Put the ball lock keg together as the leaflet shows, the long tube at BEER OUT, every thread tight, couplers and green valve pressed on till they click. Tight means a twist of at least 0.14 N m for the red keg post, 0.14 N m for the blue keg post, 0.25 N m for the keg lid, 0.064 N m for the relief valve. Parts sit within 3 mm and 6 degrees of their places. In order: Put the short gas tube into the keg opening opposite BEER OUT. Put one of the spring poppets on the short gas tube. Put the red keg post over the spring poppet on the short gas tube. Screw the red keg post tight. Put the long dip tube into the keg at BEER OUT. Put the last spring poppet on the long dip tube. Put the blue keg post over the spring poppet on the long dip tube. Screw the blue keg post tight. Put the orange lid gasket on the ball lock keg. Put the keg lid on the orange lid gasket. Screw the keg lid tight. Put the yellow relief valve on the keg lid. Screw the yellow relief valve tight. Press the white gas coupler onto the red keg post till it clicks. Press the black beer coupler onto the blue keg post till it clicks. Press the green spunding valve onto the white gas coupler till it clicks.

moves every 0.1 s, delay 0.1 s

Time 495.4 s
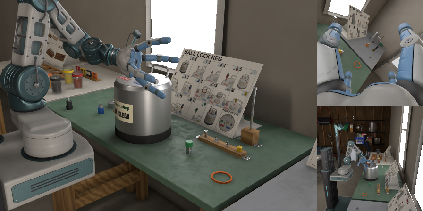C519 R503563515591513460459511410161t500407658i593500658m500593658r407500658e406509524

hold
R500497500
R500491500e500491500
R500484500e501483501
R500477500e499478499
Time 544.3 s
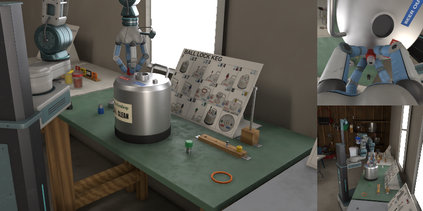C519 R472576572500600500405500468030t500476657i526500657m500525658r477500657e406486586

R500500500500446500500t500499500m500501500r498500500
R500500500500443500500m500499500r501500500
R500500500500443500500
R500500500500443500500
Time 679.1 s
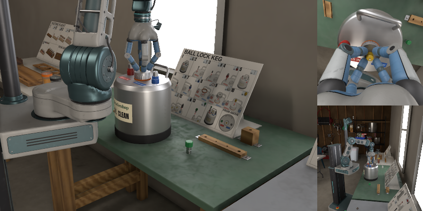C519 R484571558500600500524500403028t500478657i522500657m500524657r477500657e462490492

R500500500500446500500
R501500500500443500500
R500500500500443500500
R500500500500443500500
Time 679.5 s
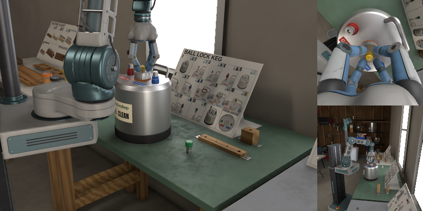C519 R484571558500600500586500448029t500476657i524500657m500524657r476500657e463489491

R500500500500443500500e499501500
R500500500500442500500
R499500499500442500500
R500500500500443500500
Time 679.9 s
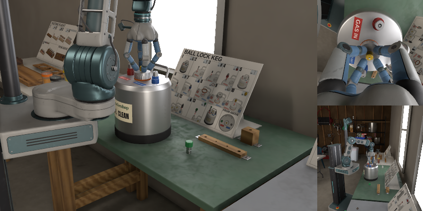C519 R484571558500600500595500531029t500476657i524500657m500524657r476500657e463488491

R500500500500443500500
R500500500500443500500
R500500500499443500500
R500500501500443499500
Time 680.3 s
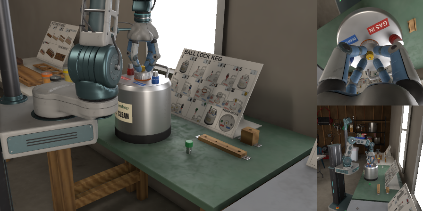C519 R484571558500600500540500591029t500476657i524500657m500524657r476500657e463488491

R500500500500442500500
R500500499500442500500
R500499501500443500500
R500500501500443499500
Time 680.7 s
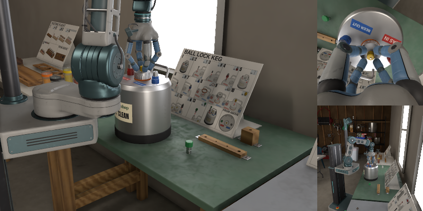C519 R484571558499600500458499591029t500476657i524500657m500524657r476500657e464487491

R500500500500443499500
R500500500500443500500e498502500
R500500500500443500500
R499500499500443500500
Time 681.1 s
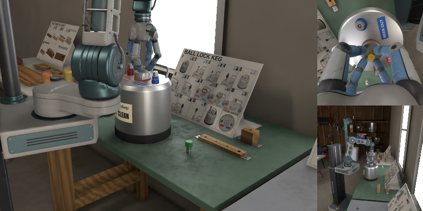C519 R484571558500600500404500529029t500476657i524500657m500524657r476500657e464487492

R500500500500442500500
R500500501500442499500
R500500500500445499500t500504500i495500500m500496500r505500500
R500500500500454500500
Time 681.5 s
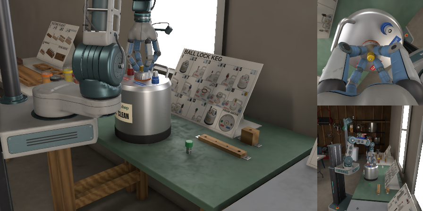C519 R484571558500600500415500447029t500476657i524500657m500524657r476500658e464487492

R501500500500466500500t500504500r505500500
R500500499500481500500t500504500i495500500m500496500r505500500
Rt500504500i495500500m500496500r505500500
R500500500500499500500t500504500m500496500r501500500
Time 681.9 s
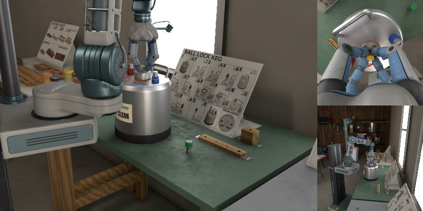C519 R484571558500600500445500417019t500482657i518500657m500520657r481500658e464486492

Rt500504500m500501500
Rt500504500i500500499
R500500500500503500500t500502498i494500497m500494497r508500496
R500500500500514500500t500505497i489500495m500487495r513500494
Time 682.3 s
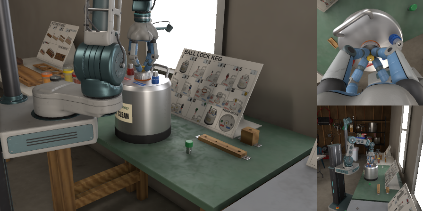C519 R484571558500600500445500417017t500485658i517500658m500521658r481500658e464486492

R500500500500528500500i488500494m500486494r514500494
R500499500500542500500t500506497i488500494
R500500500500553500500t500507496i487500493m500486493r514500493
R500500500500558500500i485500492m500485492r515500492
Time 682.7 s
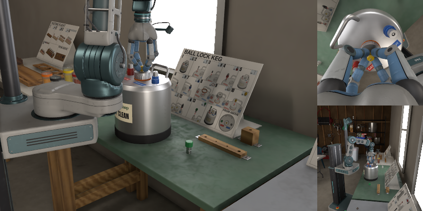C519 R484571558500600500413500451014t500485657i516500657m500518657r483500658e464486492

R500499501500559500500t500508496i484500492m500484492r516500492e498504500
R500499501500559500500
R500499501500559499500i485501492
R500500502500559500500
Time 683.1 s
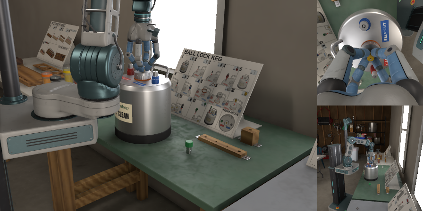C519 R484572558500600500407500536014t500486656i516500657m500518657r484500657e464487491

R500499502501559500500
R500499502501558500500
R501500503500559500500
R501499503500559500500
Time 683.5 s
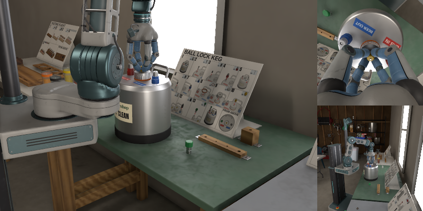C519 R484572557500600500467500594014t500485656i516500657m500518657r484500657e464487491

R501499503500559500500
R502500503501559500500e498503500
R502500502501559500500
R502500502501559500500
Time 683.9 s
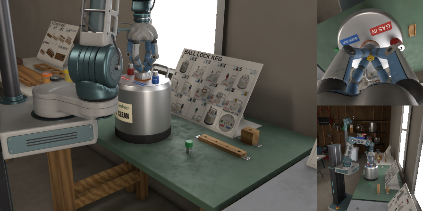C519 R484572558500600500551500586014t500485657i516500657m500518657r484500657e463488491

R503500502500559500500
R503499502500559500500
R503500502500559500500
R503500501500559499500e497503500
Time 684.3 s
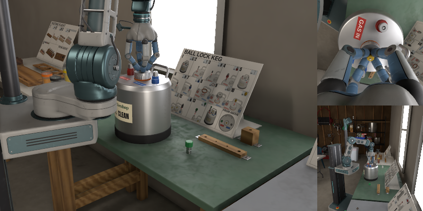C519 R483572558500600499599501517014t500485657i516500657m500518657r484500658e463488492

R503499501501559499500
R503499500501560499500
R503500500501560500500
R503500500500559500500
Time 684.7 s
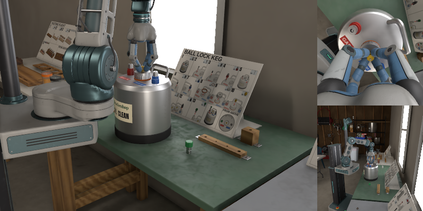C519 R484572558500600500576500435014t500485657i516500657m500518657r483500658e462489492

R502499500500557500500t500506497i488501494m500489494r512501494
R502499500500548500500t500502499i496500498m500496498r504500498
R502499499500535499500t500499500i501500500m500501500r499500500e497503499
R501500499500515499500t500497500i503500500m500503500r497500500
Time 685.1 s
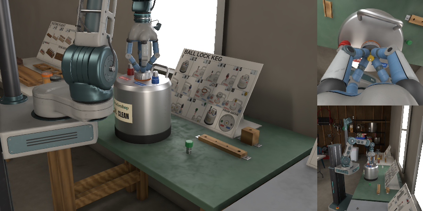C519 R484572558500600500511500401015t500485657i516500657m500519657r482500658e462489492

R501500499500497500500t500495500i505500500m500505500r496500500
R501500500500479500500t500492500i508500500m500506500r493500499
R500500500500465500500i506500500m500503500
R500500500500453500500r497500499
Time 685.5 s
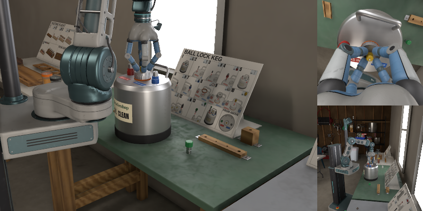C519 R484572558500600500523500403027t500478657i522500657m500524657r477500658e462490492

R500500500500445500500t500499501i501500500
R500500500500441500500r501500500
R500500500500440500500
R500500500500440500500
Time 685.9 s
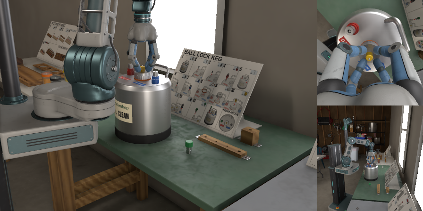C519 R484572558500600500587500450030t500476658i524500657m500524657r475500657e463489491

R500500500500440500500
R500500500500440500500
R500500500499441500500e499501501
R500500500499441500500
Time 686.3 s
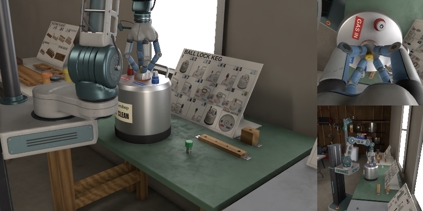C519 R484572558500600500593500536029t500476658i524500657m500524657r476500657e463488491

R499500499500440500500
R500500500500440500500
R500500500500441500500
R500499500500441500500
